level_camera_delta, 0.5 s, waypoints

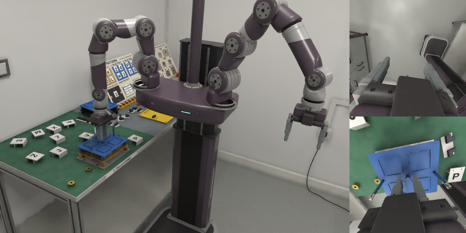R -318 710 1247, 0 100 0, 48 0 88, 30. L 458 494 882, 0 100 0, -88 0 48, 94. Base. Camera 817, 2 43 90, 100 -4 0

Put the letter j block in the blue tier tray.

R499473500500500500500 L500500500 B500500500
